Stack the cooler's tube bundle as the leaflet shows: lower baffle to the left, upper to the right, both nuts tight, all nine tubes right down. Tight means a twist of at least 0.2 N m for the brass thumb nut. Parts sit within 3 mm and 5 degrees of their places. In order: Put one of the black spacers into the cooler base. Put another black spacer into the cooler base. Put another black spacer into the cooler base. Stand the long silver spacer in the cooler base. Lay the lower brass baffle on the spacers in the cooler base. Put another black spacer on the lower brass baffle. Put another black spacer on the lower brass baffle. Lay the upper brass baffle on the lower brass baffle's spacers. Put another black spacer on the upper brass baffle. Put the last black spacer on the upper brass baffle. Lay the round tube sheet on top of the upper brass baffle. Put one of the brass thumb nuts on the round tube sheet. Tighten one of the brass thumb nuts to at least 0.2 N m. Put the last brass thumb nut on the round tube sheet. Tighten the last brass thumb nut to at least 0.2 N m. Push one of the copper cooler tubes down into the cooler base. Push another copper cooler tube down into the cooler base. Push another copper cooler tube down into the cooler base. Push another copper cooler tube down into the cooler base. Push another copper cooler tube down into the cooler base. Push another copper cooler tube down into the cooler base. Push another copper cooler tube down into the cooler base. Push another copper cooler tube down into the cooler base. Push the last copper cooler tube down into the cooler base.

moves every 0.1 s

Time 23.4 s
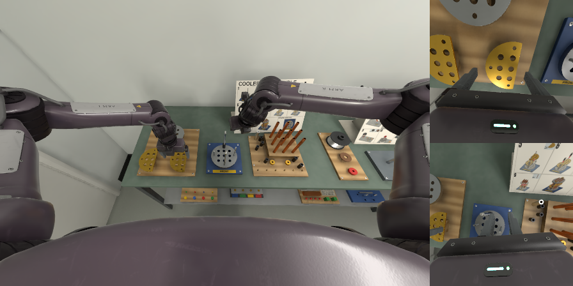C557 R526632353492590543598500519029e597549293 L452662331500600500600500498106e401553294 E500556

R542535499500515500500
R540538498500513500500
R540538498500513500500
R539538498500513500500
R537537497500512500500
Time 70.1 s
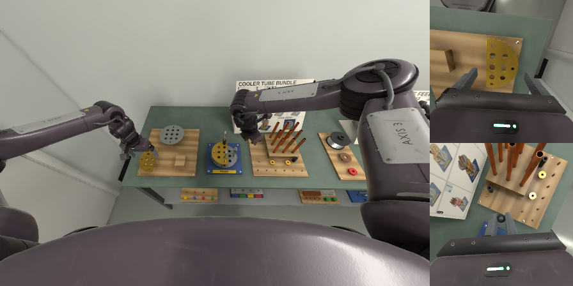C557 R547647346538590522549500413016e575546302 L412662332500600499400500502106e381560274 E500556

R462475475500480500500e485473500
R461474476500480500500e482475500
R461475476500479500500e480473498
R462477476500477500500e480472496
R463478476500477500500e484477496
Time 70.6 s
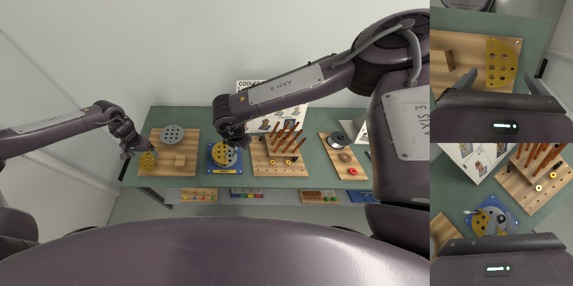C557 R525634333527590536580500440016e567530301 L412662332500600499400500502106e381560274 E500556

R465480478499480500500e486484497
R470484481499486500500
R480494486500493501500
R489503491
R496505496
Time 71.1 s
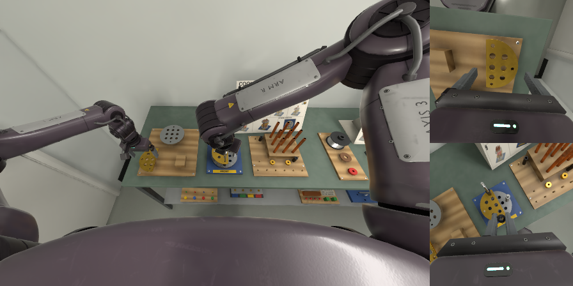C557 R513630326519590539590500455016e560526301 L412662333500600499400500502106e381560274 E500556

R499502498500500500500
hold
hold
hold
R502502500
R503504500
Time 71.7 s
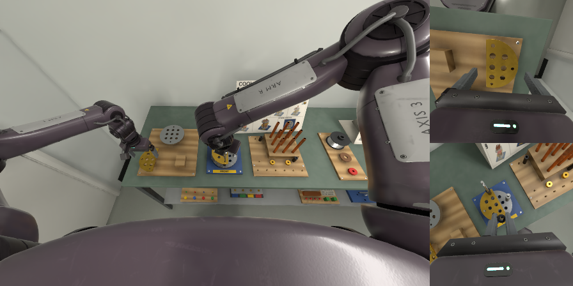C557 R513632326520590539590500455016e559527301 L412662333500600499400500502106e381560274 E500556

R503505500
R502506499
R501508499
R501513499
R501523499
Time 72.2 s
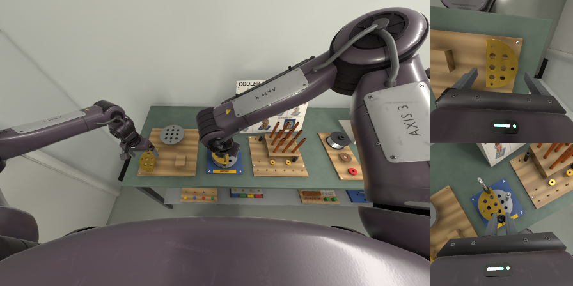C557 R513637327520590539590500455016e558530302 L412662333500600499400500502106e381560274 E500556

R501532499
R501536498e487522505
R501535498
R501529498
R501521499
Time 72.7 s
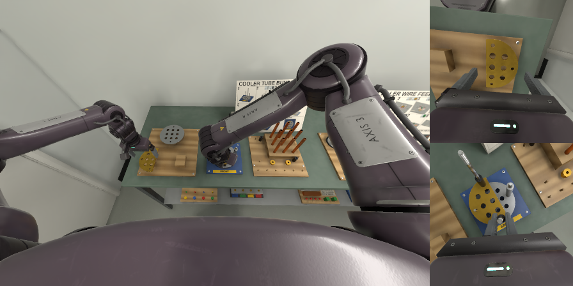C557 R513656326520590539589500455016e553541305 L413662332500600499400500502106e381560274 E500556

R501513499
R501507498500500500513
R501504498
hold
hold
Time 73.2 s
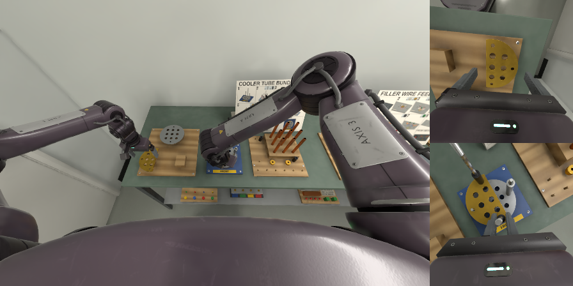C557 R513659326520590539589500455026e552545305 L412662333500600499400500502106e381560274 E500556

R501500499
hold
hold
hold
R501490499 L500508498
R501480499 L500516498
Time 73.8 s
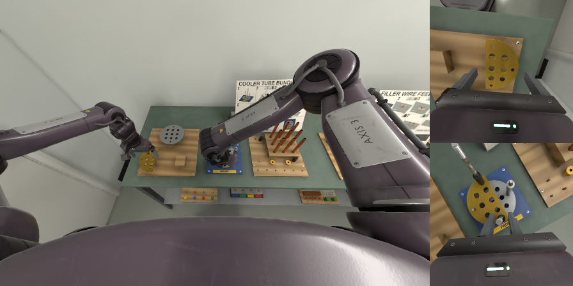C557 R513656326520590539590500455029e552544305 L412665332500600499400500502106e381561274 E500556

R501471499 L500518498
R501466499 L500516498501500500470
R501470498 L501512499
R501478498 L501508499
R501486499e500489497
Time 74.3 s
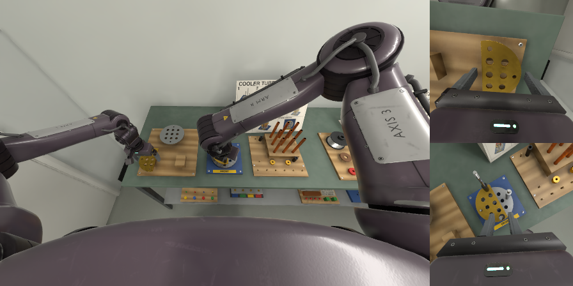C557 R513641326519590539590500455029e557534304 L412672332501600500400501502106e383564276 E500556

R501492500e499493498
R501496499
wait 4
L501499499500500500492
hold
hold
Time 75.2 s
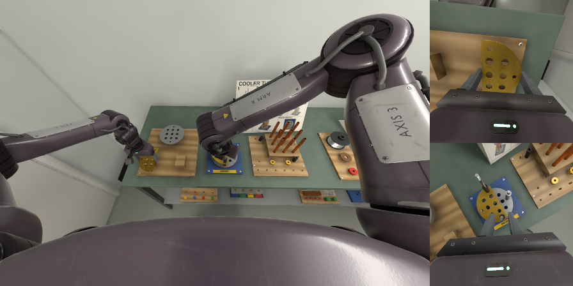C557 R513640326520590539589500455029e557532303 L412672332501600500400501502083e383564275 E500556

R502488499 L501488499500501500500
R505475499 L503477499500503500500
R514466499 L515473500500506500500
R526464500500499500500e529472487 L527475500500510500500e507491511
R539478502500496500500e539476484 L530480501500519501500e510492513
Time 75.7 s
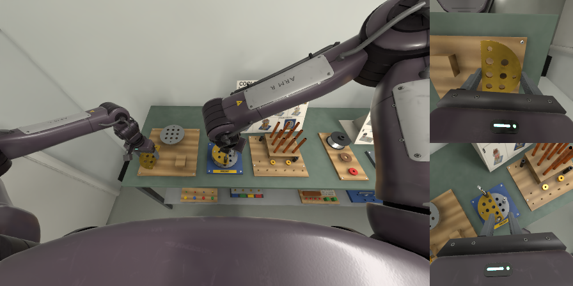C557 R519627326520590540590500456029e566522299 L418663332501600500401501512083e383561276 E500556

R547495503500492500500 L527486501500526501500e510495514
R549509503500492500500 L527490501500529500500e510496513
R547517503500493500500e553517486 L529489502500530499500e512495515
R545522502500493500500e559533483 L531488501500530500500e516495516
R545523501500494500500e562543476 L534487501500530500500e517494518
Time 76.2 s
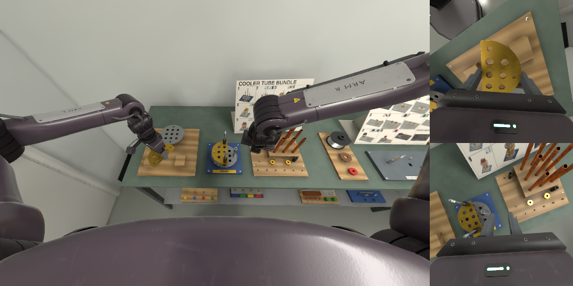C557 R544632328514590541595500469029e594527289 L433656333500600499422500562083e388558283 E500556

R546522502500494500500e559545466 L538486501500530500500e521494519
R547523502501494500500e553543458 L539485501500529500500e522494520
R546523502501494500500e545539453 L540485501500529500500e523493521
R546522502500494500500e535530453 L540486502501529500500e525492521
R546522502500494500500 L539487501501530500500e528491520
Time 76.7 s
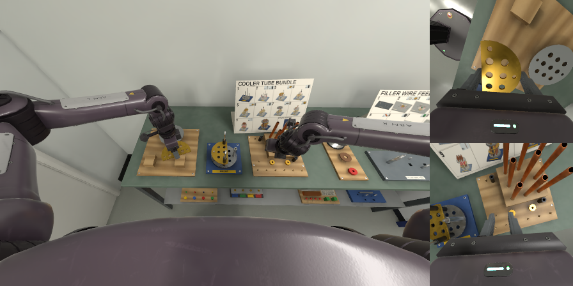C557 R568645330509590542598500480029e621549266 L454650335500600500468500595083e399554293 E500556

R544522503501494500500e518516461 L538486502500530499500e531483519
R543522502501493500500 L538486502500529499500e534481518
R544522502500493500500 L538486502500529500500
R544522503501494500500e504509480 L538486501500530500500
R542522502501494500500 L538486502500530500500
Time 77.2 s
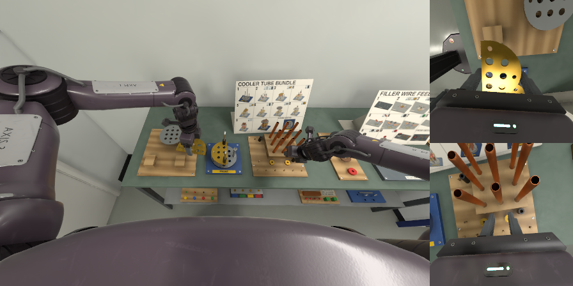C557 R593659332504590544600500491029e627555248 L476643336500600499526501597083e416546302 E500556

R537518501500494500500 L538486502501529499500
R528513501500496500500 L537486502501529499500
R515507500 L536486501500530500500
L535487501500530500500e539488504
L532488501501530499500e535487501
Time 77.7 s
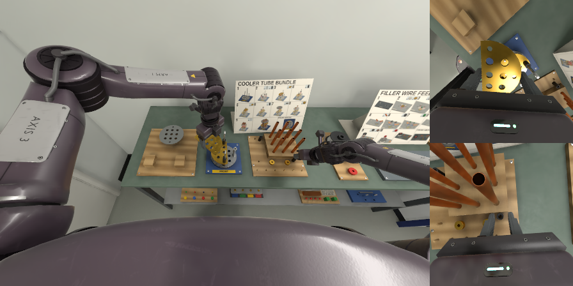C557 R606665332501590544600500497029e627556245 L495637337500600500570501571083e435541306 E500556

L528490501501530499500
L526491501500529500500
L524492501500528500500
L528494500500524500500
L530497501501519500500
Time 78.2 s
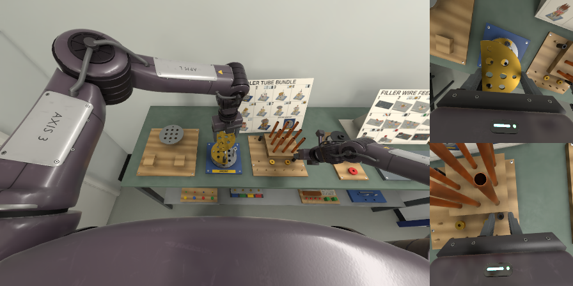C557 R606664332501590544600500497029e627556245 L513632338500600499598500519083e451536304 E500556

L520504500501515500500
L506510499500512499500
L498509499500508499500
L497505499500504500500
L498502498500502500500
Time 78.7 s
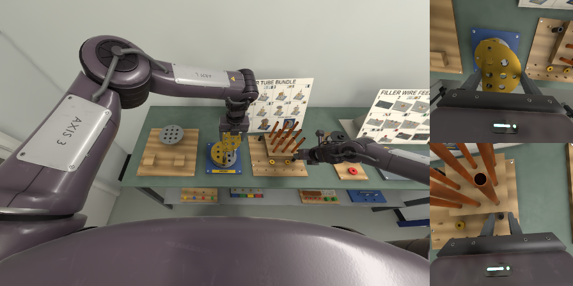C557 R606664332501590544600500497029e627556245 L518636339500600500600500499083e457538304 E500556

hold
hold
hold
hold
L498499499
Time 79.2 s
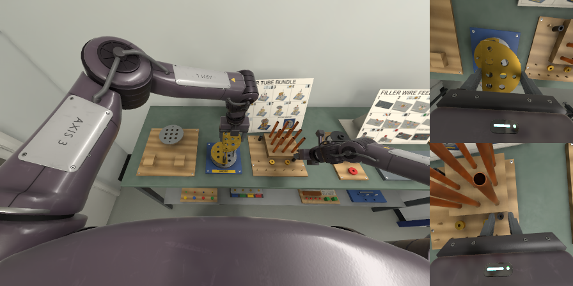C557 R606664332501590544600500497029e627556245 L518637339500600500600500498083e457538304 E500556

hold
L499498498500501500500
L499498498
hold
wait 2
R498499499 L497498498
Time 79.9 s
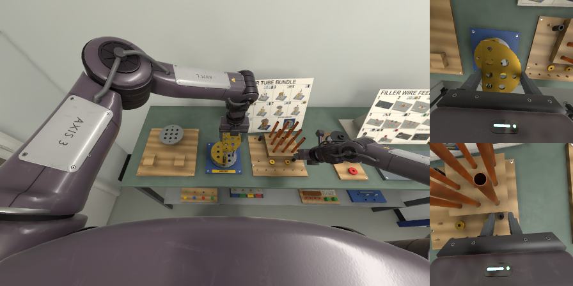C557 R606664332501590544600500497029e627556245 L518637339500600500600500497083e457538304 E500556

R497499499 L496498498
hold
hold
hold
L498501498
